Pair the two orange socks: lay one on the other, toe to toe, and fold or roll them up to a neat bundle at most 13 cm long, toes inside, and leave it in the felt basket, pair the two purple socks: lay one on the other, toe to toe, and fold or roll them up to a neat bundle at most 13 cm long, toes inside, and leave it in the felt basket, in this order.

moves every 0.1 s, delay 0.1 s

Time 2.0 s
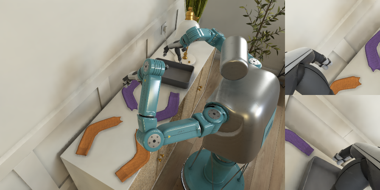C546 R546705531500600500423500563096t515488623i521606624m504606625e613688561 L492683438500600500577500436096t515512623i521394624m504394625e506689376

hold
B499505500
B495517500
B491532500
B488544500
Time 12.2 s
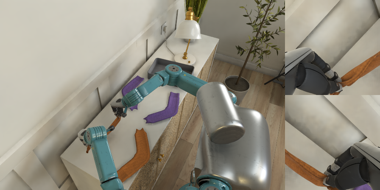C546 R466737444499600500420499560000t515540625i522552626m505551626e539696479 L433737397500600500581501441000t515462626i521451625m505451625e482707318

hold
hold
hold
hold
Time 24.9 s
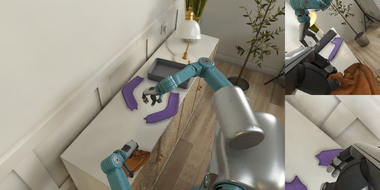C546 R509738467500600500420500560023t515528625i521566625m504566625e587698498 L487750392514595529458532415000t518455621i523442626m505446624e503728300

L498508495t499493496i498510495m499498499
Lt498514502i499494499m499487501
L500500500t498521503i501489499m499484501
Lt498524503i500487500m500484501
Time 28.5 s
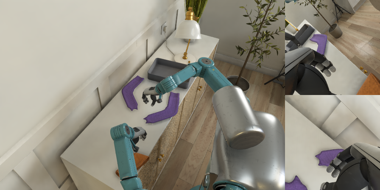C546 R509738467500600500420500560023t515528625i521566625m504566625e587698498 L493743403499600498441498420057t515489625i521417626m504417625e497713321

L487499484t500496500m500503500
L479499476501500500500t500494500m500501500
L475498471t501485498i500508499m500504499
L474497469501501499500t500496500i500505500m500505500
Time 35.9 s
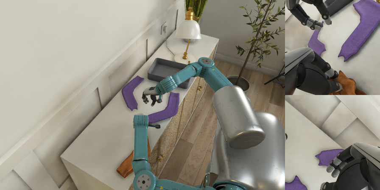C546 R509738467500600500420500560023t515528625i521566625m504566625e587698498 L497755434500600500513500401000t515461625i522449626m503452624e503716339

L495477478506508501500
L494475473507511500500
L493478468508513500500
L492483465509514499500
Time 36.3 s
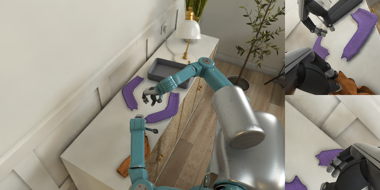C546 R509738467500600500420500560023t515528625i521566625m504566625e587698498 L495746426500600508501508400000t515461625i522449626m503452624e500716329

L491490464509515499500
L491497464509515498500
L491504464509515497500
L491509464509515497500
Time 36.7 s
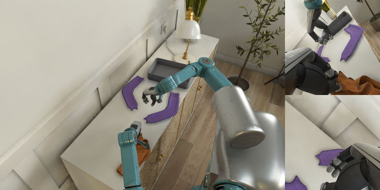C546 R509738467500600500420500560023t515528625i521566625m504566625e587698498 L491741412504598521481521404000t515461625i522449626m503453624e499720313

L491515466508514497500e507515476
L492519470507513497500
L493521475506511497500
L494522480505509498500
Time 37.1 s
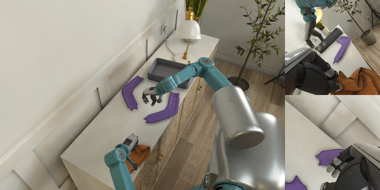C546 R509738467500600500420500560023t515528625i521566625m504566625e587698498 L488746398513594531464534413000t515461625i522449626m503453624e502727303

L496520484504507498500
L497517487503505498500i495528485
L498510493501503499500t503472486i497518491m501503496
Lt501496496i499498498m501489500
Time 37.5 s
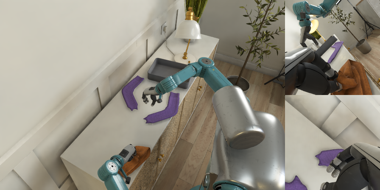C546 R509738467500600500420500560023t515528625i521566625m504566625e587698498 L486754391519592535456540420000t515461625i522449626m503453624e505732300

L500500500t500513500i499484501m500484501
Lt501516500i500481500m501480502
Lt500518501i500482499m500485501
Lt500508500i500493499m500492500
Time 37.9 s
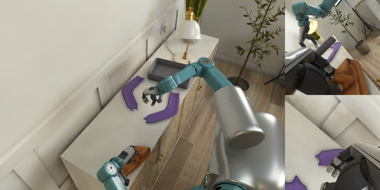C546 R509738467500600500420500560023t515528625i521566625m504566625e587698498 L486755390520591535455541421016t515469624i521437626m504438625e505732300

Lt500502500m500498500
L499500499i500502500
L496499494
L492496489i500501500
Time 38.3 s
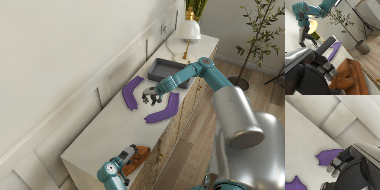C546 R509738467500600500420500560023t515528625i521566625m504566625e587698498 L486755390520591535455541420031t515476624i521430625m504430625e505732300

L491490487496500502500
L492484490492500504500t500501500i500498500m500499500
L496481498489500506500
L500481506487500507500t500503500i500497500m500497500
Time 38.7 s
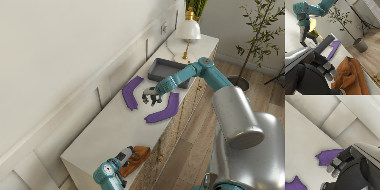C546 R509738467500600500420500560023t515528625i521566625m504566625e587698498 L482751385517594531454535418031t515476624i521431625m504430625e503728299

L502484513486500508500t500503500i500497500m500496500
L504487516485500508500m500497500
L504489517486500508500t500504500i500496500m500496500e491476523
L503491516488500507500e493478521
